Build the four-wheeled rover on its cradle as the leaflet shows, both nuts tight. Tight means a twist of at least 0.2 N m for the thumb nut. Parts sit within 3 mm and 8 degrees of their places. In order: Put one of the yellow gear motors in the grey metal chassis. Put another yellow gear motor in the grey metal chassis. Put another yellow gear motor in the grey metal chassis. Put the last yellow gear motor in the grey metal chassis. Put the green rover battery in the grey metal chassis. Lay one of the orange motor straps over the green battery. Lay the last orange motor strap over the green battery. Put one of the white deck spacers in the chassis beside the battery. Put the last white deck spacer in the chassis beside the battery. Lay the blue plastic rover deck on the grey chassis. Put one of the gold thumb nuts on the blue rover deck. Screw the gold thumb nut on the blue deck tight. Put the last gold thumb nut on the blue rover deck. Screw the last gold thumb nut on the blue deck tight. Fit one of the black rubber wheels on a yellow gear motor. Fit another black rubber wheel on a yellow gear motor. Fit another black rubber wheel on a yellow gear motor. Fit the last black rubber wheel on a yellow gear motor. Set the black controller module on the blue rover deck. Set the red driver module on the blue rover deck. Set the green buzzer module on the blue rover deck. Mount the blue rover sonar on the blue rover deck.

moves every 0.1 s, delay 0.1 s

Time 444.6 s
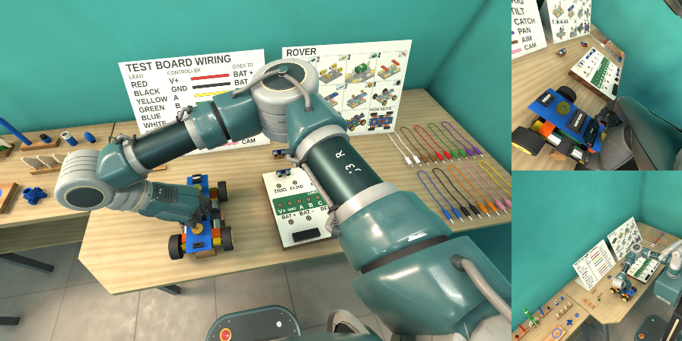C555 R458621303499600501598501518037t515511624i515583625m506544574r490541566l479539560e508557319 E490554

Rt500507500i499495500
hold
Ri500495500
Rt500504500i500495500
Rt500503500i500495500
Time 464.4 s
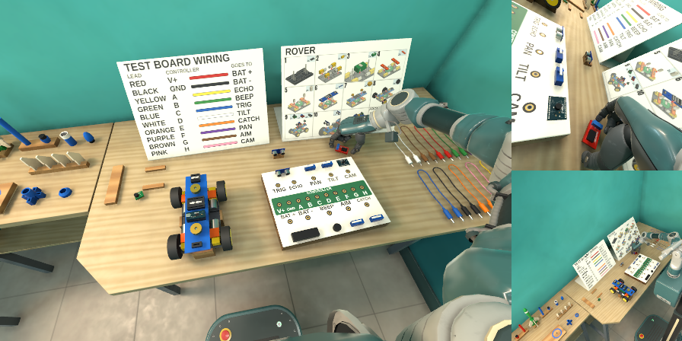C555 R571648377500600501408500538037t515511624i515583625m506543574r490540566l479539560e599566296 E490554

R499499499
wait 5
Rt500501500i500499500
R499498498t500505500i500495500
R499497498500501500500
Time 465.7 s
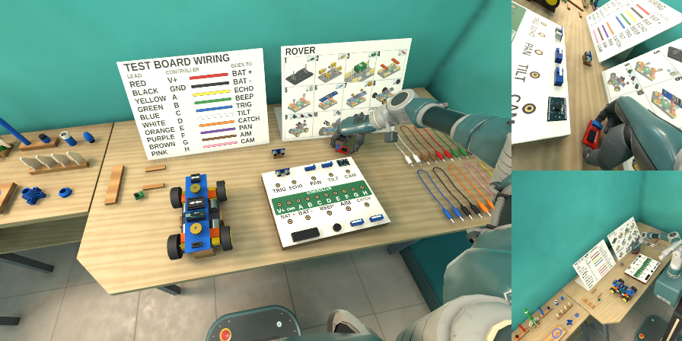C555 R571647377500600501408500539027t515518624i515575625m506543574r490540566l479539560e599566296 E490554

Rt500504500i500495500
Ri500496499l500500499
Rt500510498i501490498m500500497r500500498l500500498
Rt501516496i502484496r500500497l501500497
Rt501517496i502484496m500500497r500500497
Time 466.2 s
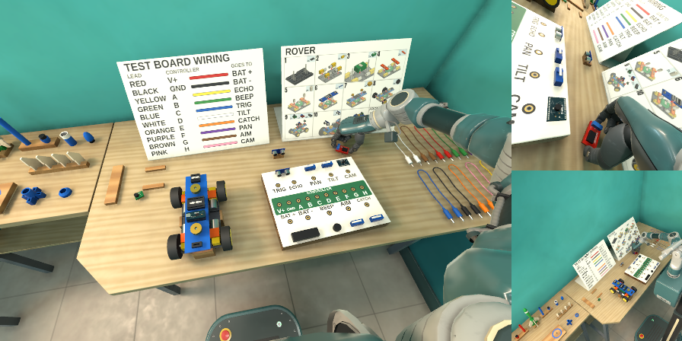C555 R571647377500600501408500539023t515520624i515572625m506543573r490540565l478539559e599566296 E490554

Rt501517497i502482496m500500497r500500497l501501497
Rm500500497r500500497
Rm500500497r500500497l500500498
Rt501518496m500500497r500500497l500500498
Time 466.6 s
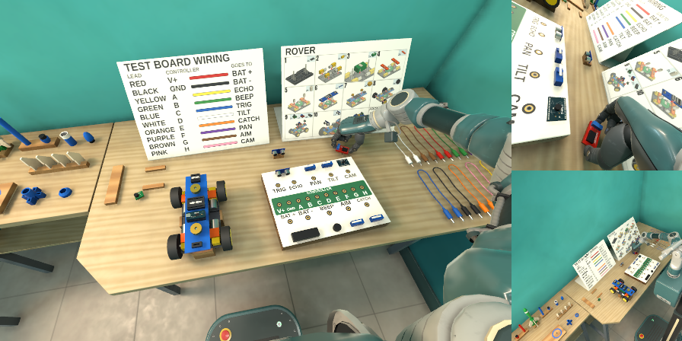C555 R571647377500600501408500539023t515520624i515571625m506544569r490540561l479540555e599566296 E490554

hold
Rm500500497r500501497l500501498
hold
R499498499
R499491499m500501498r499501499l500501498
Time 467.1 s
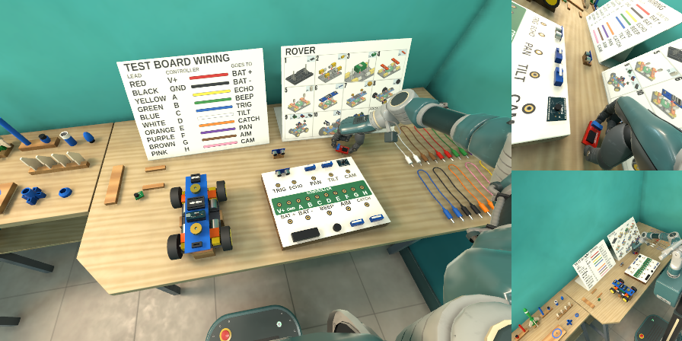C555 R571647377500600501408500539022t515520624i515571625m506544565r491541557l479541552e599566296 E490554

R496481497500499500500
R482469489500497500500
R465461479499495500500r500502499
R454462472499494500500e511480488
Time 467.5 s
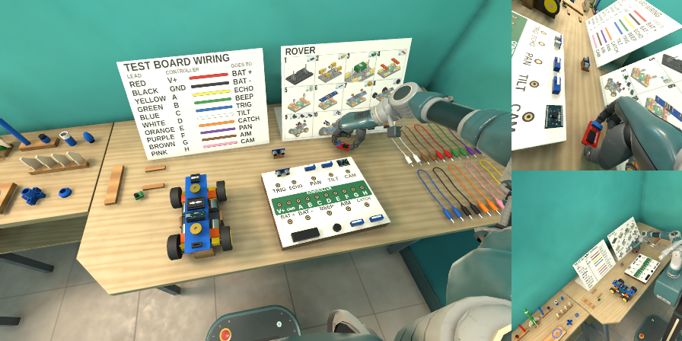C555 R568640375500600501407500537023t515520624i515571625m506545563r490542557l478542551e601562293 E490554

R449469470499493500500e507484492
R446475469499492500500e504489496
R445478468499492500500e500491499
R444480467499492500500e496490505
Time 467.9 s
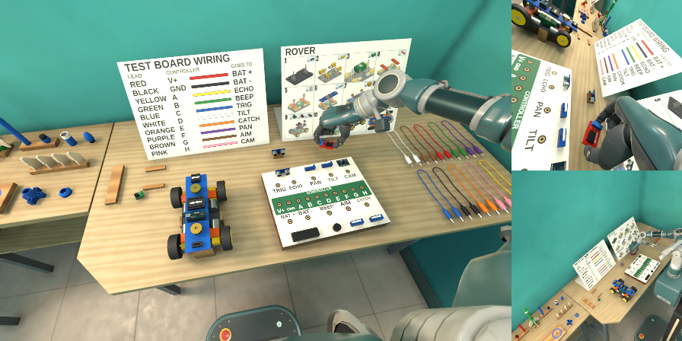C555 R547627363501600500404500528023t515520624i515571625m506545563r490543556l478542550e605555289 E490554

R444481466499491500500e493491509
R443482467499491500500e490490512
R443483467499491500500e486490516
R443485467499491500500e483491519
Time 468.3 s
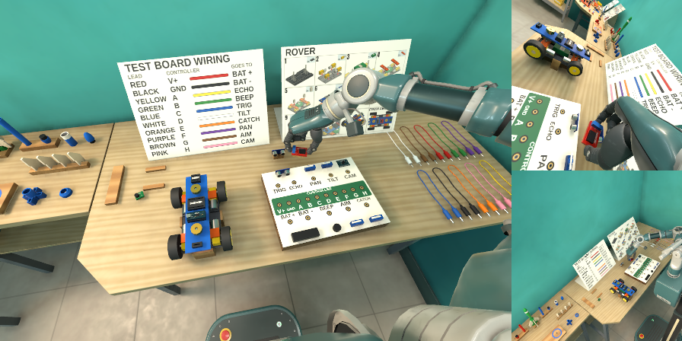C555 R523618350501600499401501516023t515520624i515571625m506545563r490543556l478542550e602550293 E490554

R443486467500491501500e478490522
R443488466500491501500
R443490466499491500500
R442491466499492500500e464488527
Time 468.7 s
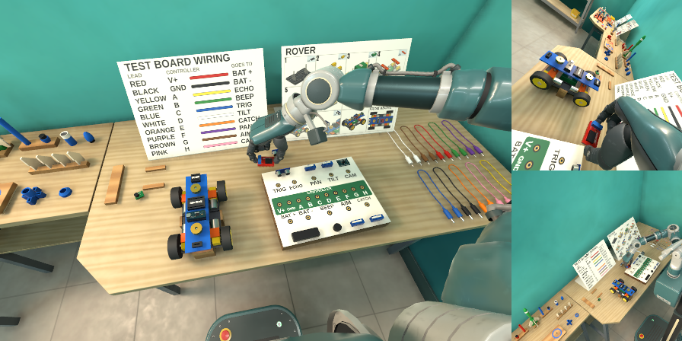C555 R499613335501600499400501502023t515520624i515571625m506545563r490543556l478542550e593545302 E490554

R442493466499492500500e458486527
R442496466500492500500e453488526
R444501466500493500500e451493524
R453513471500495500500e453500520
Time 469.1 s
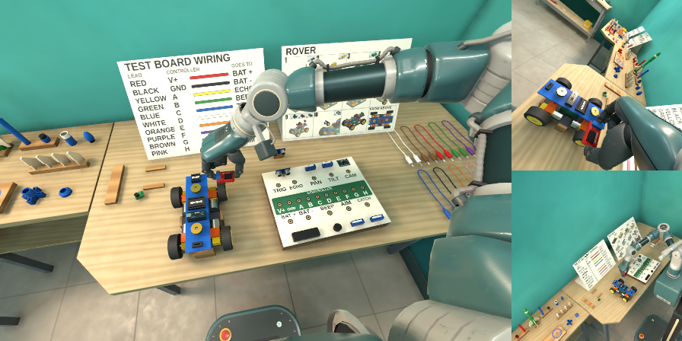C555 R475610321502600498401502490023t515520624i515571625m506545563r490543556l478542550e575540314 E490554

R464523477500496500500e461506515
R480521487500497501500e478508508
R494512495
R500505499
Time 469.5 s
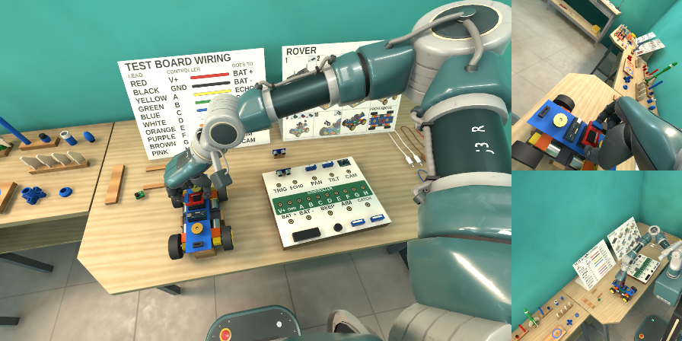C555 R460617311503600498402503483023t515520624i515572625m506545563r490543556l478542550e559540320 E490554

R500502499
hold
hold
hold
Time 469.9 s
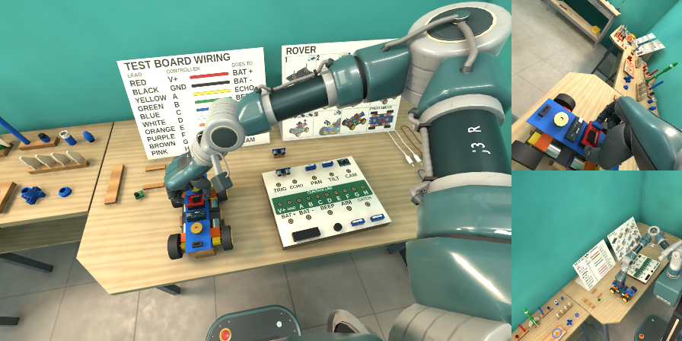C555 R459618312502600498401502483023t515520624i515571625m506545563r490543556l478542550e558541320 E490554

hold
R500500499
hold
hold
R500500499
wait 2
R499501499
R499502500501501499500
R499503501502501499500
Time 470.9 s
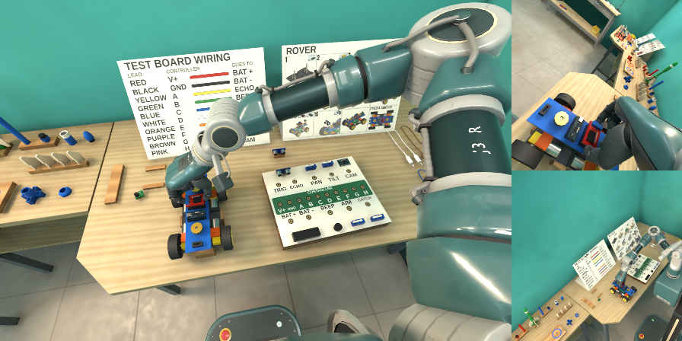C555 R460618312502600498401502483023t515520624i515571625m506545563r490543556l478542550e559541320 E490554

R498502502
R498502501502500500500
R499502500
hold
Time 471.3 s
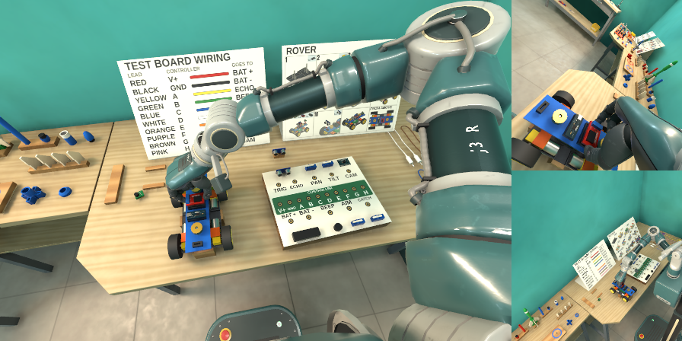C555 R460620313503600500401503484023t515520624i515571625m506545563r490543556l478542550e557540320 E490554

R500502499
hold
R499502499
hold
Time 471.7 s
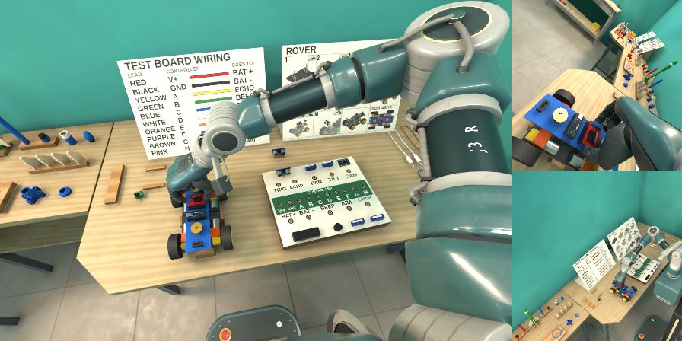C555 R460620313503600501401503484023t515520624i515572625m506545563r490543556l478542550e557540320 E490554

R499500499
hold
hold
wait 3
Rt502517496i502484496
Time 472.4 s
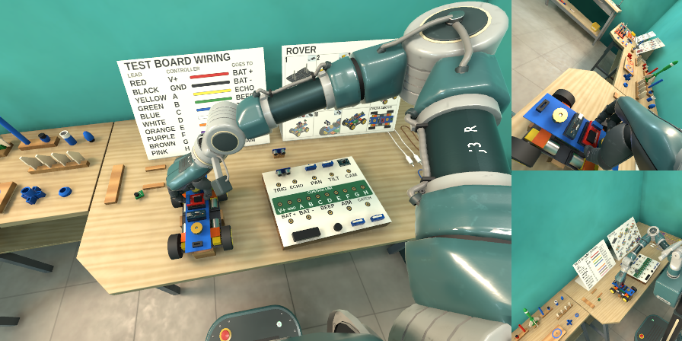C555 R460620313503600501401503484023t515520624i515572625m506545563r490543556l478542550e557541321 E490554

R499500498t501508499i501492499
Rt500499500i500500501
Ri500501500
Rt500499500i500501500
Rt500498500i500502499
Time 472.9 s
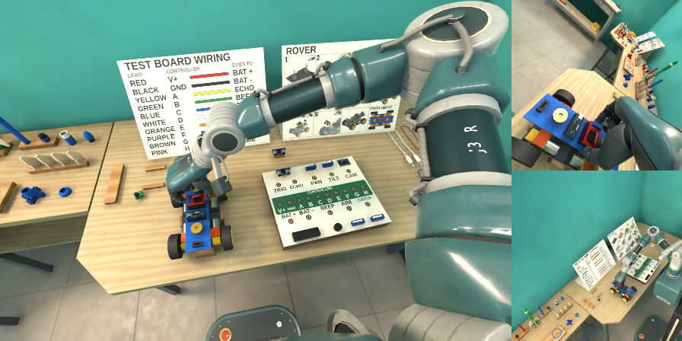C555 R460620313503600501401503484025t515518624i515573626m506545563r490543556l478542550e557540320 E490554

Rt500497500i500503500
Rt500492500i500508500m500499505r500499502l500499501
Rt500495500m500500506r500498506l500498505
Rm500500506r500498504l500498504
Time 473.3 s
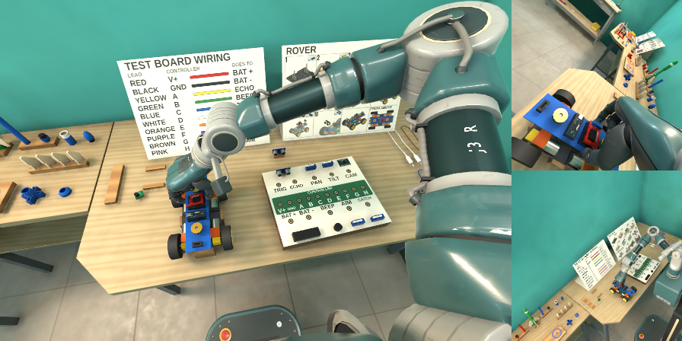C555 R460620313503600501401503484031t515515624i515578626m507544564r490543556l478542551e557540320 E490554

Rm500500506r500497504l501499506
Rm500499505r500498504
Rl501500504
Rl500500502
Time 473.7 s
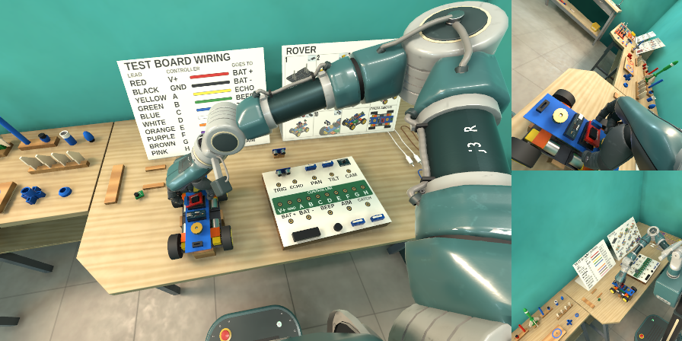C555 R460620313503600501401503484036t515512624i515582626m506544573r490539563l479539557e557541320 E490554

Rm500500501r500501502
R500497499
R500493499
R499489499
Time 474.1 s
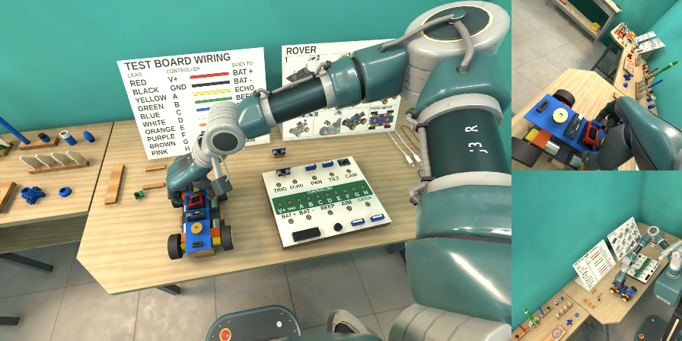C555 R460620313503600501401503484036t515512624i515582626m506543574r490540566l479539559e557540320 E490554

R499488498
R499489498
R499492499
R499496499
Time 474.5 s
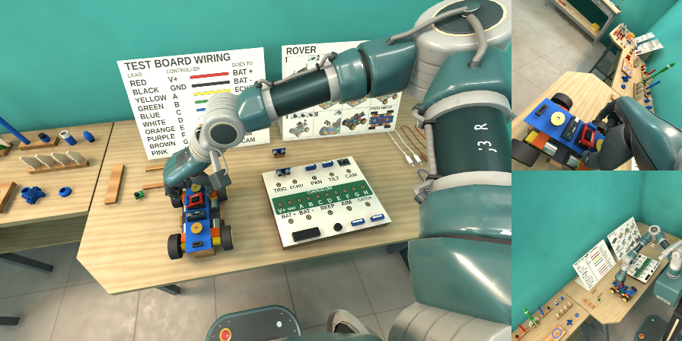C555 R460615313503600501401503484036t515512624i515582626m506543574r490540566l479539559e558538320 E490554

hold
hold
R500499499499500502500t500503500i500497500
R500498499499501505500t500509500i500491500
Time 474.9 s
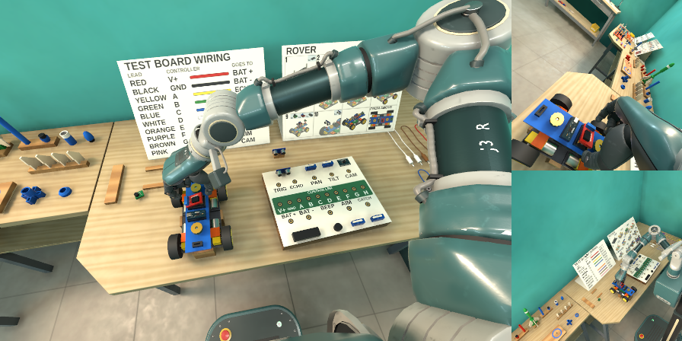C555 R460614313503600501401503484036t515512624i515582626m506543574r490540566l479539559e559538320 E490554

R500498498499501506500t500512500i500488500
R500498498499500506500t500511500i500487500
R500499499499500505500t500510500i501488500
R500499499499500505500t500509500i500493500
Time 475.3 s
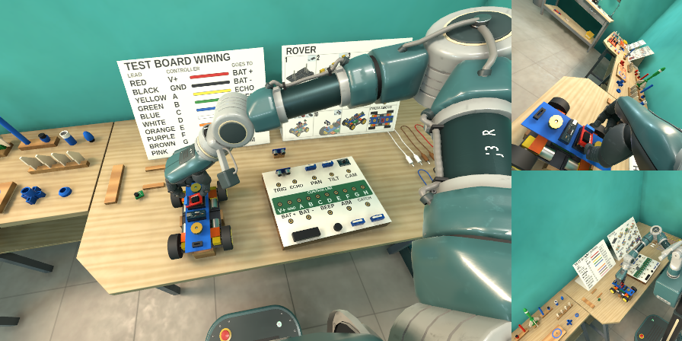C555 R460614313494600499401494484016t515524625i515568626m507543574r490540566l479539559e563541319 E490554

R500499498499500506500t500503499i500494498
R500499498499500506500t501515495i502483494m500500498r500500498l500500498
Rt500502500i500499500m499500500r500500501l501500500
Rt501507499i501495499m500500499r500500499l501500500
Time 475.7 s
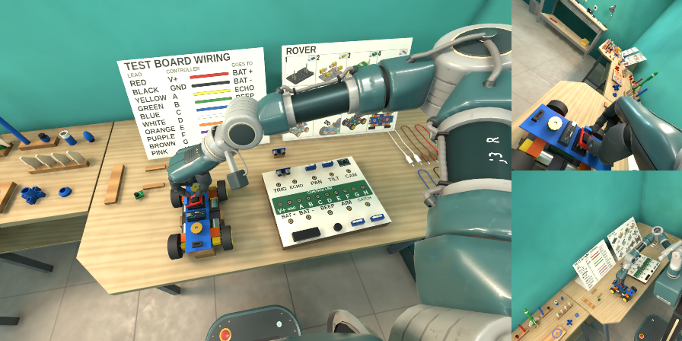C555 R460613313486599498402486485000t516536622i517553622m507543573r490540565l478539558e567545318 E490554

Rt501514495i502487495m500500497r500501498l500500498
Rt500498501i500503501m500500501r500500501l500500501
Rt499492502i498510503
hold
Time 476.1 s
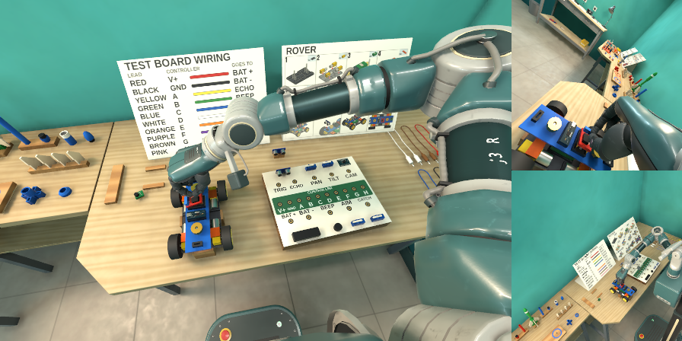C555 R460613312486599497402486485000t516538623i517554623m506543573r490540565l479539559e568545318 E490554

Ri499505501
hold
hold
R499501498
R499502498
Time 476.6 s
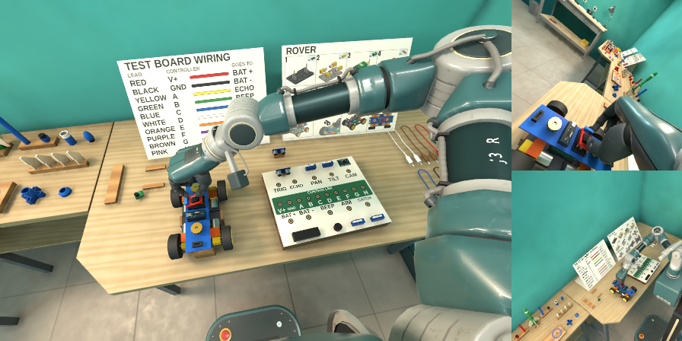C555 R460613312486599497402486485005t515532624i515561625m506543575r490540566l479539560e568545318 E490554

R499503498500500501500
R499503499
R499503499
R499502499
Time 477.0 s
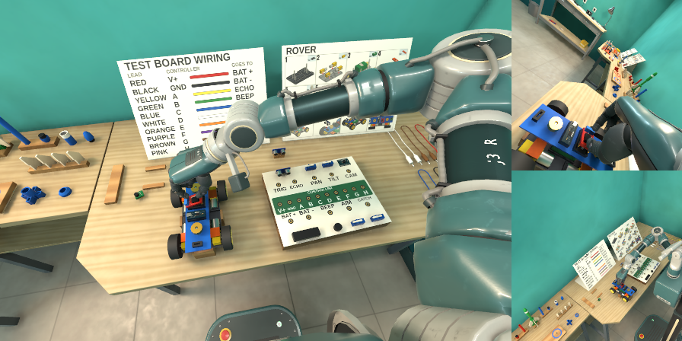C555 R460615312485599497402485485005t515532624i515561625m506543575r490540566l479539560e568546318 E490554

R499502499e500497500
R499503499e500498500
Re500501500
R499503498t500500501
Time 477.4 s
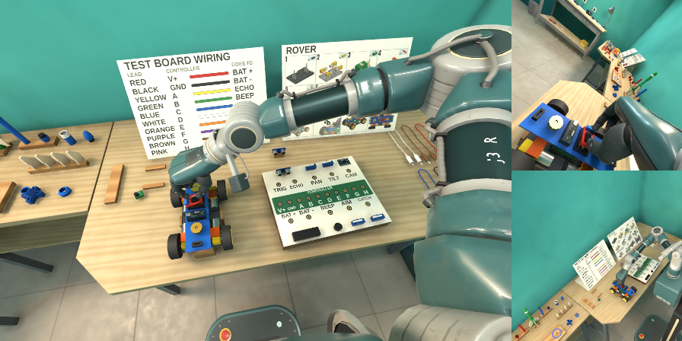C555 R459615312485599497402485485005t515532624i515561625m506543575r490540566l479539560e567545318 E490554

R499503499
R499504499
R499504498t500501500
R499505498
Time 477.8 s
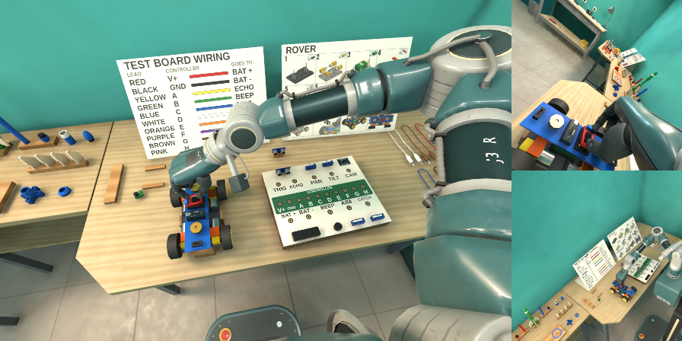C555 R459615313485599497402485485006t515531625i515561625m506543575r490540566l479539560e567546318 E490554

R499506498
R499500499
R498498499
Rt500503499
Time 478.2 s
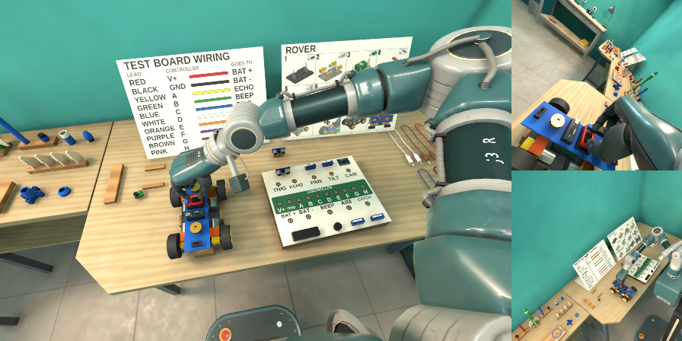C555 R460615313485599497402485485007t515530625i515561625m506543575r490540566l479539560e567546318 E490554

hold
R499501498
hold
hold
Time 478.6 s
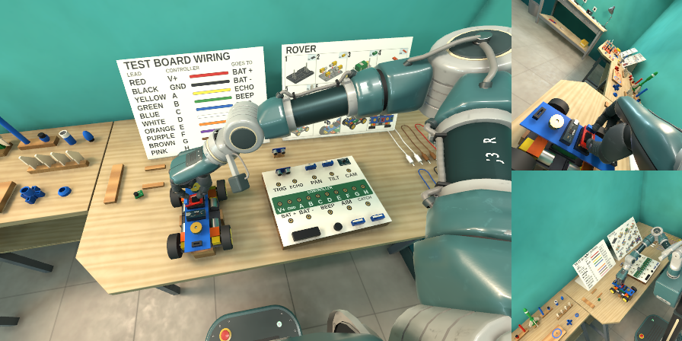C555 R459615312485599497402485485006t515531624i515561625m506543575r490540566l479539560e567546318 E490554

R499502498t500503500
R499504498
R499507499
R498508499
Rt501504499
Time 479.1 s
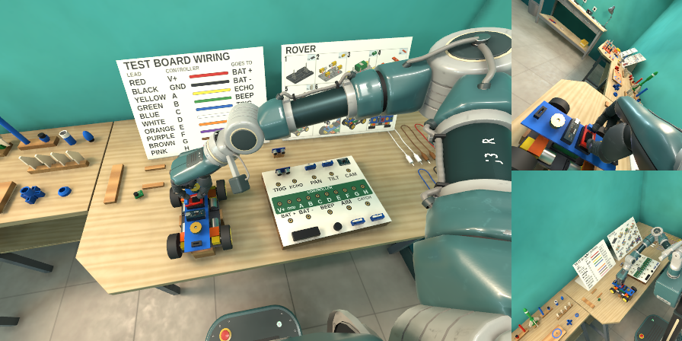C555 R459616313485599497402485485006t514531625i515561625m506543575r490540566l479539560e567546318 E490554

R497507498
R498508498
R498509498t501506499i500502501
hold
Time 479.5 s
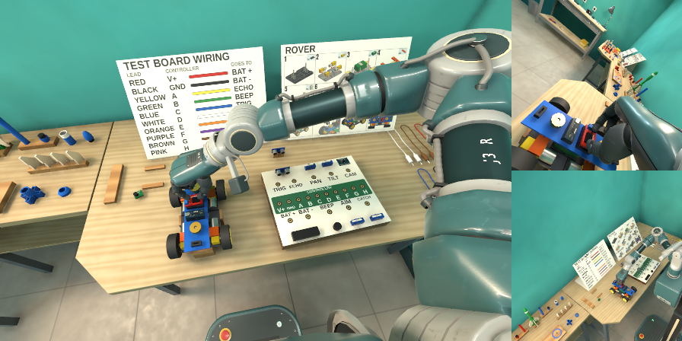C555 R459617313485599498402485485007t515530624i516560625m506543575r490540566l479539560e566547319 E490554

R498509499i500503501
Rt501507499i499503501
hold
R498508498t501508499i499504501
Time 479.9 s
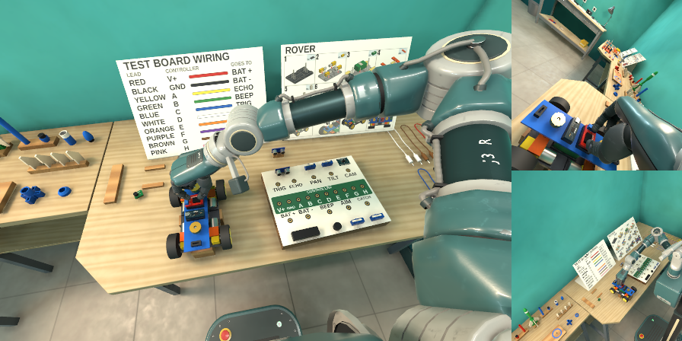C555 R459617313485599497402484485007t515530625i516559625m506543575r490540566l479539560e566547319 E490554

Ri499505501
Rt501509498i499506501
hold
Rt501510498i499507502
R498505498t501505498i498511502
R498500498t501499498i498519501
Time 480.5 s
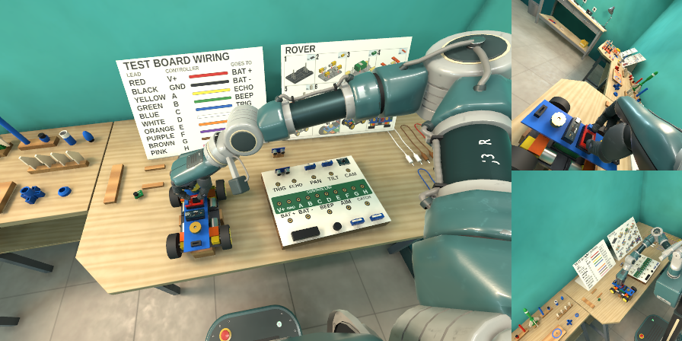C555 R459617313485599497402484485006t515530625i516559625m506543575r490540566l479539560e566547319 E490554

R492491500t501494498i499524500
R480477503t501492499i500514499
R467475507t500492500i501499499
R453491511t499494501i500493500e456497512
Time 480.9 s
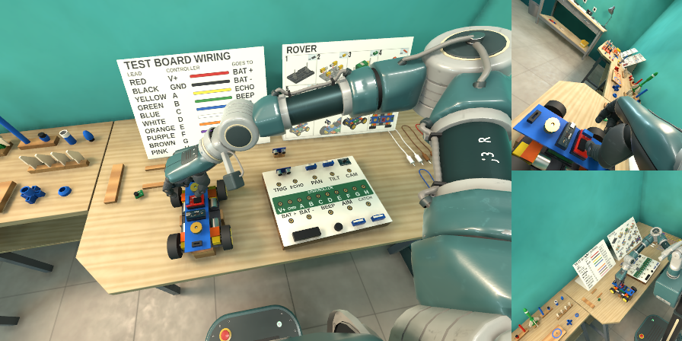C555 R456613313485599497402485485022t516526623i515581625m506543575r490540566l479539560e564545319 E490554

R444510514502498499500
R442521514507493498500
R444526513512487498500
R447530512515482498500i500499500e439528500
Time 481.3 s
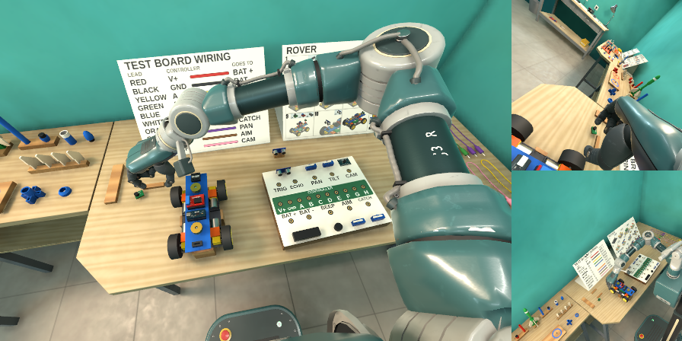C555 R434615319487599500403487480025t515519624i515575625m506543574r490540566l479539560e542548324 E490554

R451534512516480498500
R459539512516480499500
R470538511513484500500
R485526507508492501500e482530492
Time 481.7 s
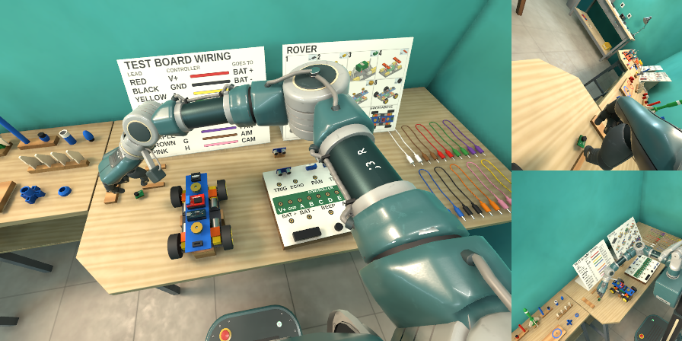C555 R414628325488598518412498452024t515519624i515575625m506543574r490540566l479539560e519562322 E490554

R496514503e495519496
hold
hold
hold
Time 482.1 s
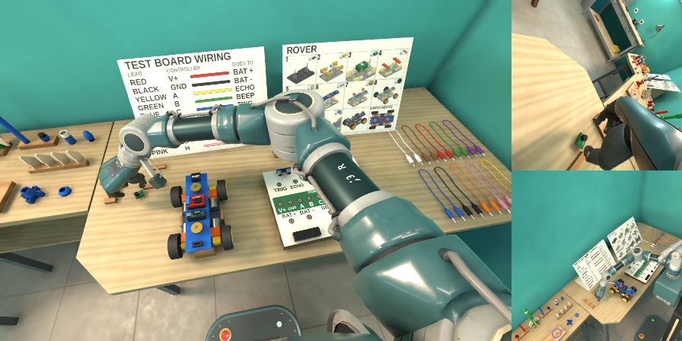C555 R410636327486596523416500446024t515519624i515574625m506543574r490540566l479539560e514570320 E490554

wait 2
R500500500
hold
R501500499
hold
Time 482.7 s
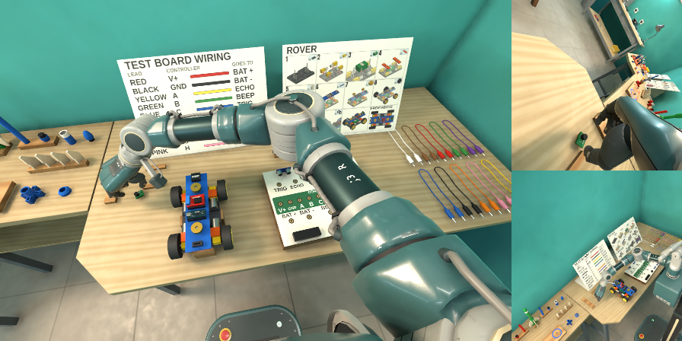C555 R410636328486596523416500446024t515519624i515574625m506543574r490540566l479539560e514570320 E490554

hold
R498506500e498512497
R497513502e497523494
R496518503e495526492
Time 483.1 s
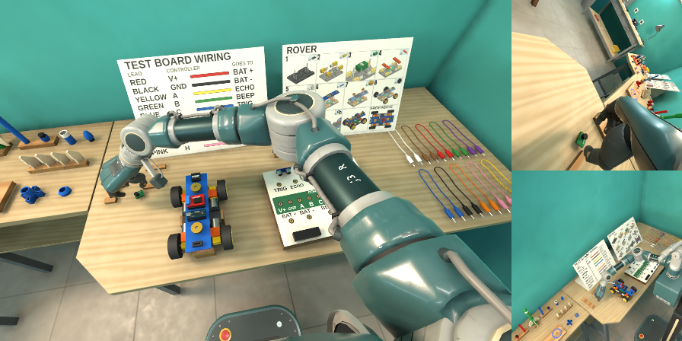C555 R410637328485596523416500446024t515519624i515574625m506543574r490540566l479539560e514571319 E490554

R496519503e494524491
R497516502
R499510501
R500504500
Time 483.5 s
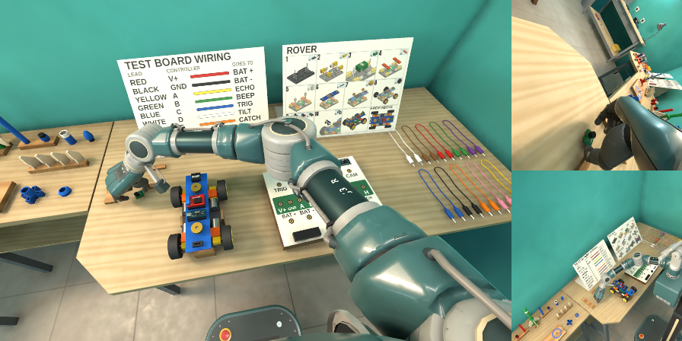C555 R408645329486596523416500446024t515519624i515574625m506543574r490540566l479539560e512581316 E490554

R500501499
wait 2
R500500499
R500502499
R500503499
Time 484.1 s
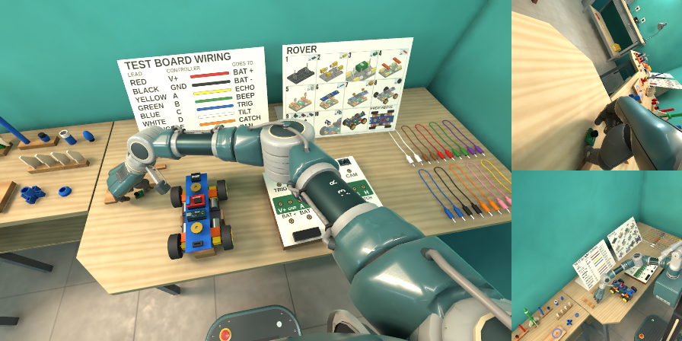C555 R408646330486596523416500446024t515519624i515574625m506543574r490540566l479539560e512582316 E490554

R500503499500500501500
R501503499
R500500499
R500499499
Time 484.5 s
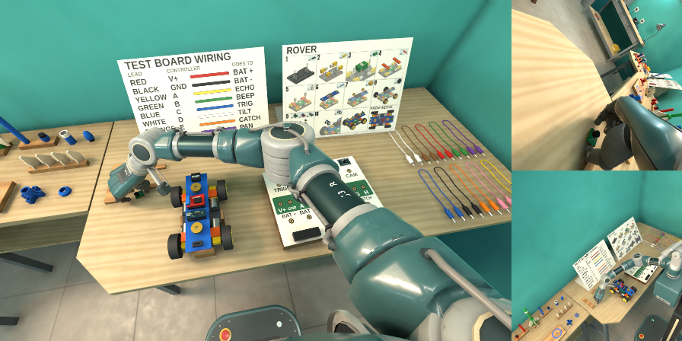C555 R408647330485596523416500446024t514520624i515574625m506543574r490540566l479539560e512583316 E490554

hold
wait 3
R501499500
R501494500500499500500
R501489500
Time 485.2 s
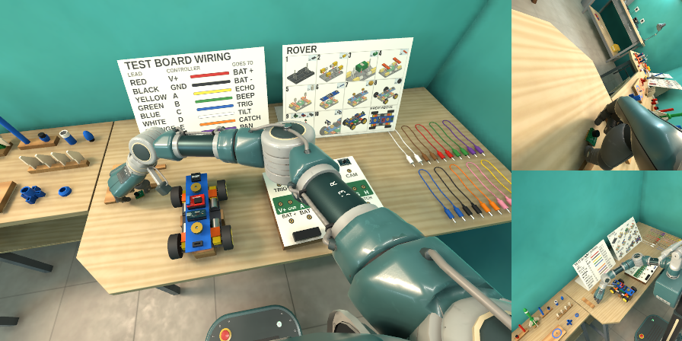C555 R409647330485596523416500446024t515519624i515574625m506543574r490540566l479539560e512583316 E490554

R501491499
R501496499500500499500
hold
hold
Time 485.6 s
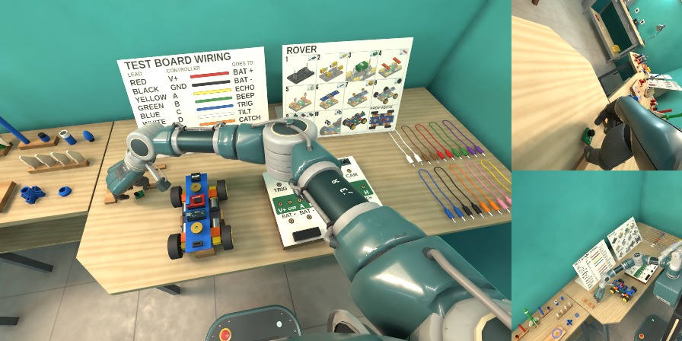C555 R409644330485596523416500445024t515519624i515574625m506543574r490540566l479539560e513581316 E490554

Rt500502500i500498500
R500500498t500504500i500495500
Rt500504500
Rt500504500i500495500
Rt500504500i500495500
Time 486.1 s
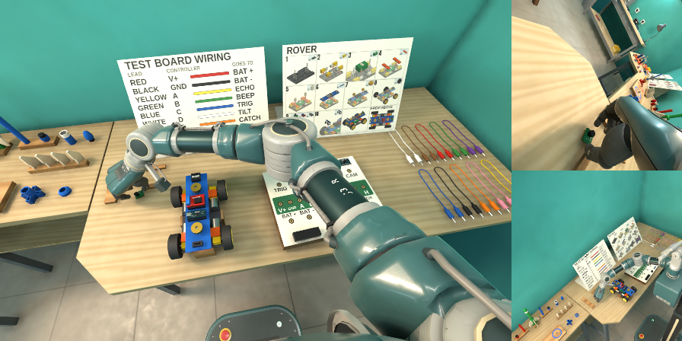C555 R409644330485596523416500445019t515523624i515570625m506543574r490540566l479539560e513581316 E490554

Ri500495500
Rt500503500i500495500
Rt500504500i500495500
Ri500495500
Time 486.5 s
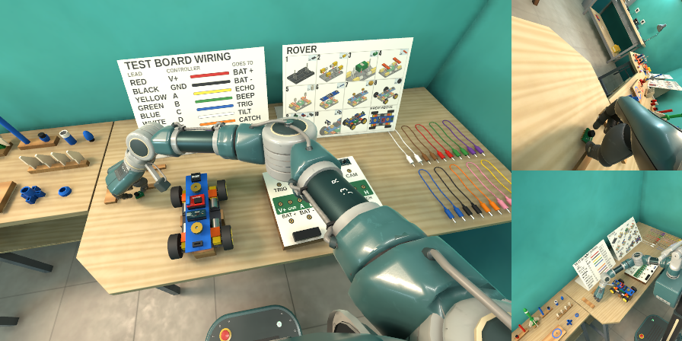C555 R409644330485596523416500445012t515527624i515564625m506543574r490540566l479539560e513581316 E490554

Rt500504500i500495500
Rt500504500i501495500
Rt500504500i501494500
Rt500504500i501494500
